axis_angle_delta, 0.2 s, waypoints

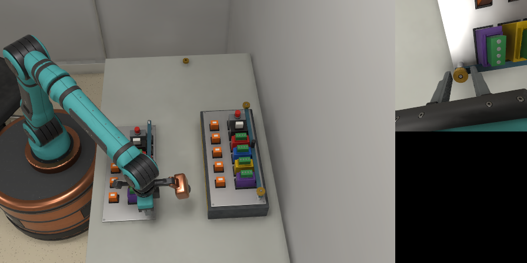R 497 -599 65, 0 0 -100, 6 100 0, 37. Camera 549 -1245 1338, 10 58 -81, 98 -17 0

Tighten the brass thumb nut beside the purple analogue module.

position: 0.0 0.0 0.0; rotation: 0.00 0.00 1.00 35.5
